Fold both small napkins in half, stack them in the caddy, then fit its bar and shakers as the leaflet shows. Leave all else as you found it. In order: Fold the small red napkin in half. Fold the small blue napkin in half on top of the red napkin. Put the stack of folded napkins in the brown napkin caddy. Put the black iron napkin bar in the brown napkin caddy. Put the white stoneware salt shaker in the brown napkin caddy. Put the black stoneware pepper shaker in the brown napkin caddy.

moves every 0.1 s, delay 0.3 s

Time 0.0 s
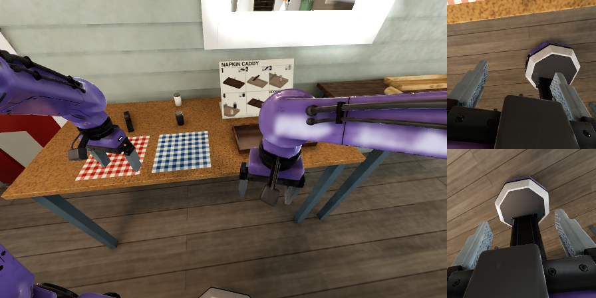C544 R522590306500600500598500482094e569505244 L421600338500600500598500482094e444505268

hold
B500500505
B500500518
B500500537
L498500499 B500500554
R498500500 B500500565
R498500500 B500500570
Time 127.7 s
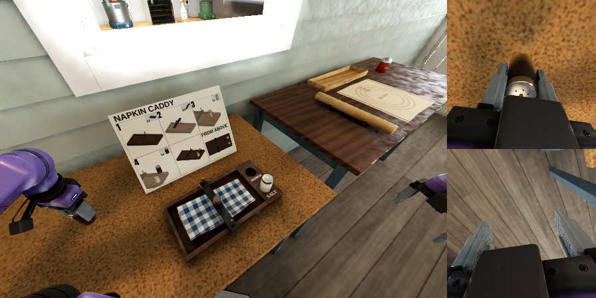C544 R623610299500600500476500597094e584508242 L398622312499600500599501487040e367587236

L589483533
L589485534
L589485534
L589484534
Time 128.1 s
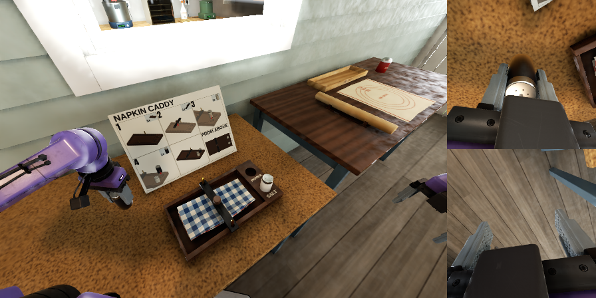C544 R623610299500600500476500597094e584508242 L425617321499600500599501486040e366576264

L589483534e564467571
L588483533e571472563
L589484532e574477554
L589484532e579481546
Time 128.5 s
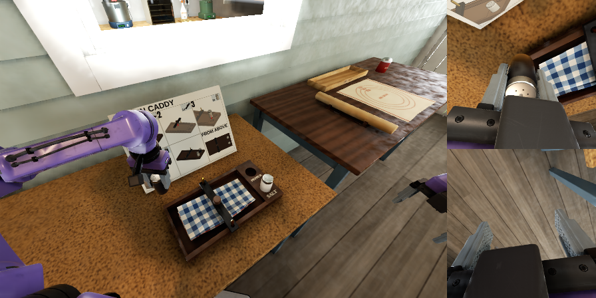C544 R623610299500600500476500597094e584508241 L452612331499600499599501486040e379563291

L589485532e583485538
L589484534e589489531
L589484535e592492522
L587488535e595499515
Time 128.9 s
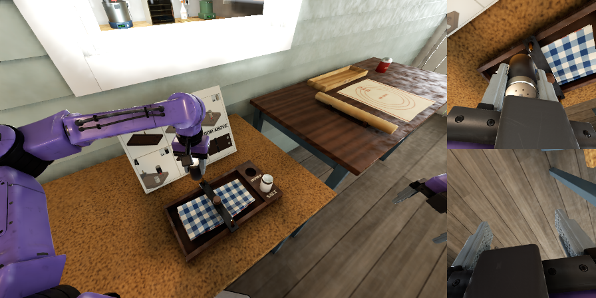C544 R623610299500600500476500597094e584508242 L479608341499600499599501487040e402555310

L584496534e596506507
L570513529e581516502
L548536520e553523501
L526550512e527528503
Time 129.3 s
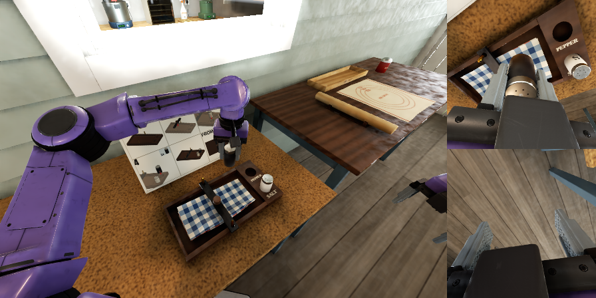C544 R623610299500600500476500597094e584508242 L507603351499600499599501486040e431552318

L510552506e509527505
L502540503
L500524501
hold
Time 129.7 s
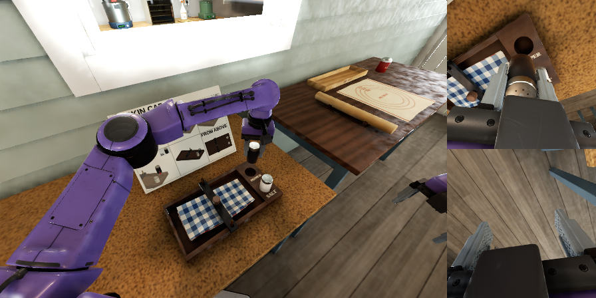C544 R623610299500600500476500597094e583508242 L525611358499600499599501486040e451558318

hold
hold
L499500501
L499501501
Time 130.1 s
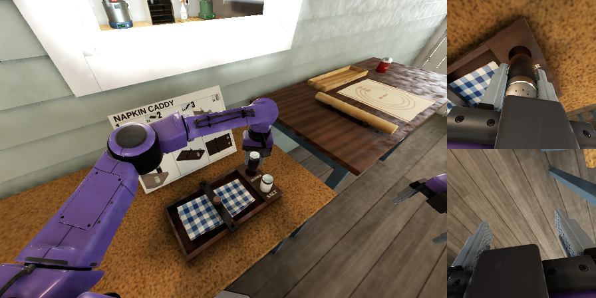C544 R623610299500600500476500597094e584508242 L527621358500600500599500486040e452563319

L498507501
L497514501
L496518500
L497518499
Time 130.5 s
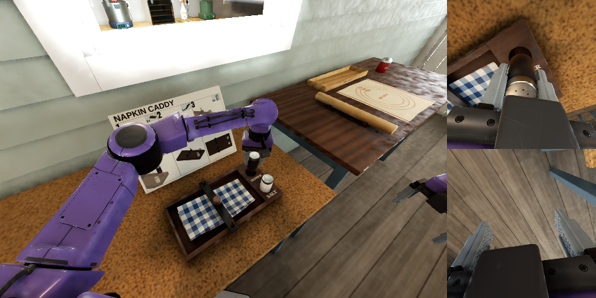C544 R623610299500600500476500597094e584508242 L526621359500600500599500487040e452563319

L498517499
L499516499
L499515499
L499515500e499509501
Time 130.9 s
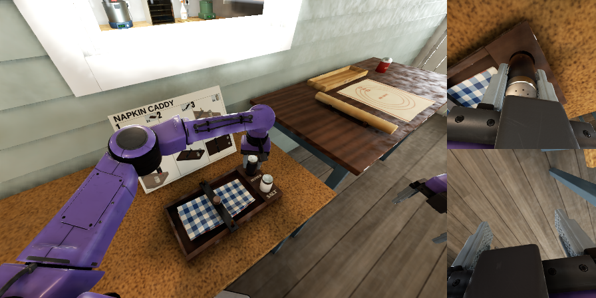C544 R623610299500600500476500597094e584508242 L525627359500600500599500487040e451565320

L499511500e499508501
L499506500e500506501
hold
hold
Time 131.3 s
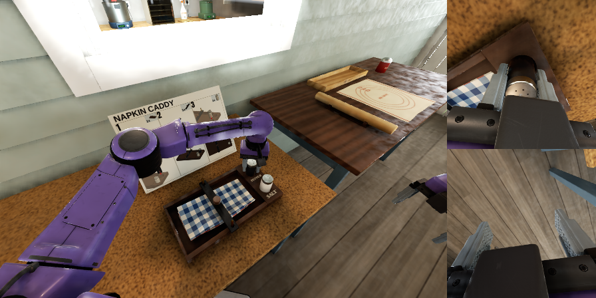C544 R623610299500600500476500597094e584508242 L525632359500600500599500487040e451567320

hold
L499502500500500500518
hold
hold
hold
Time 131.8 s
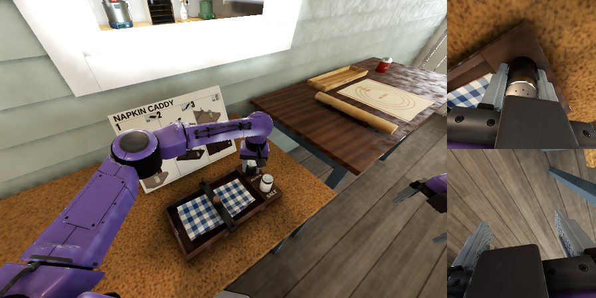C544 R623610299500600500476499597094e584508242 L525632359500600500599500487040e451568320

L500494500
L500484499
L499468499
L497450498e497477498
L489441492500500500536
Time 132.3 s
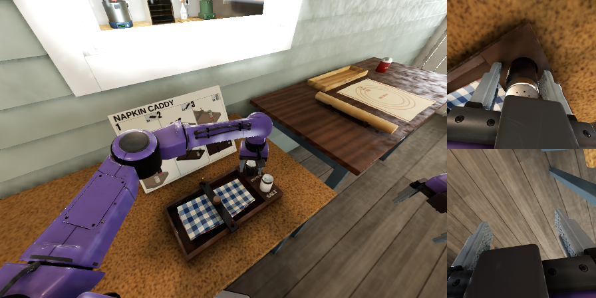C544 R623610299500600500476500597094e584508242 L525632359500600500599500487058e450568320

L475441482
L460450471
L448461463e437472493
L442470458e433478489
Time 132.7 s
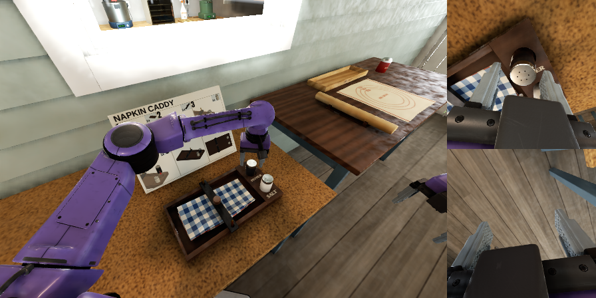C544 R623610299500600500476500597094e584508242 L524620358500600500599500487072e449562320

L441475458e434483485
L448479461e443486483
L458484468e456489484
L471490477e471493488
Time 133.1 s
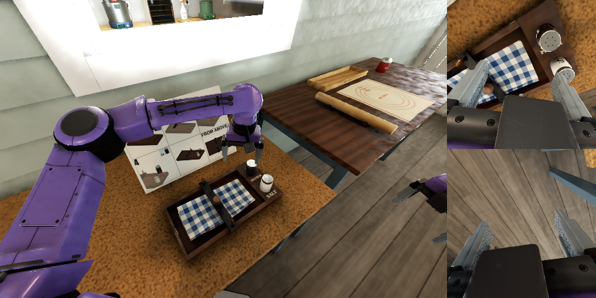C544 R623610299499600500476500597094e584508242 L511606349501600501599499486094e432552318

Le485495493
hold
hold
hold
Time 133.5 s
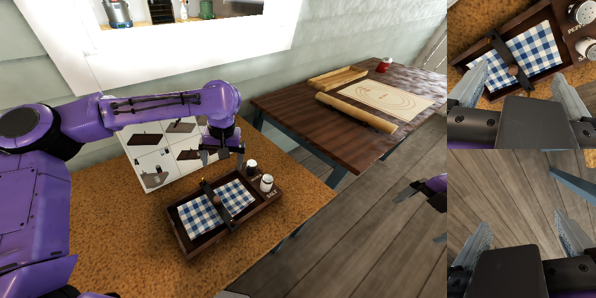C544 R623610299499600500476499597094e584508242 L496600338501600501599499486094e416548314

hold
hold
hold
hold
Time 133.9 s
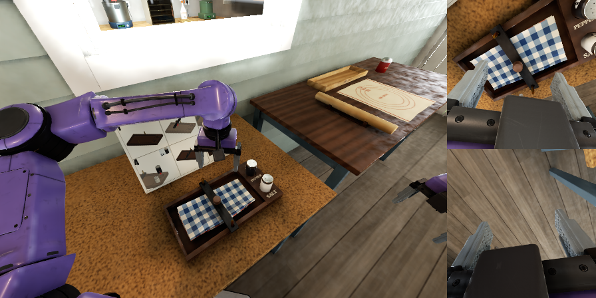C544 R623610299500600500476500597094e584508242 L495600337500600500599500486094e414548313

hold
hold
hold
hold
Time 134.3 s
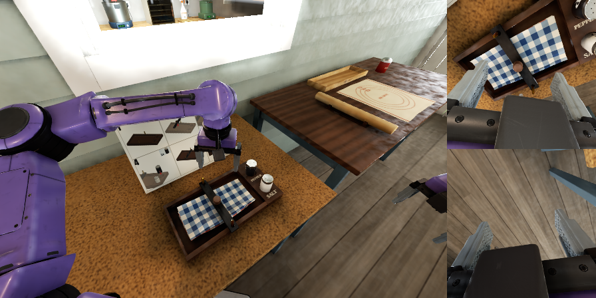C544 R623610299500600500476500597094e584508242 L495600337500600500599500486094e414548313

hold
hold
hold
hold
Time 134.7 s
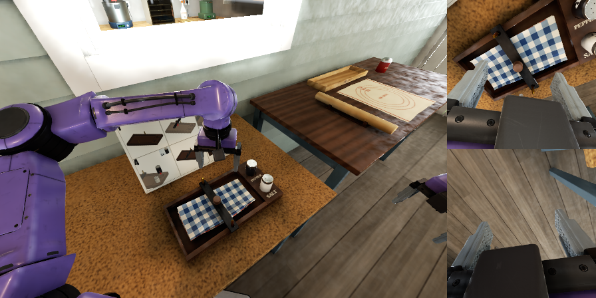C544 R623610299500600500476500597094e584508242 L495600337500600500599500486094e414548313

done
